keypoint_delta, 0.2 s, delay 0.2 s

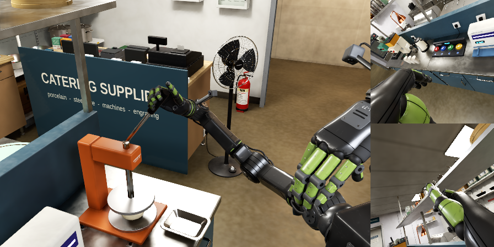R -65 466 969, -26 0 -96, -68 -71 19, 0, tips 64 96 80, 23 80 104, 5 85 111, -14 78 106, -32 69 91. L 218 327 418, 0 100 0, 93 0 37, 96, tips 15 12 123, 21 -106 124, 4 -106 125, -13 -107 122, -28 -104 102. Camera 970, 0 47 88, 100 0 0

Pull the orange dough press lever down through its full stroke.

R472483510465462511464467520t497500500i500500501m500500500r500500500l500498499 L499500500
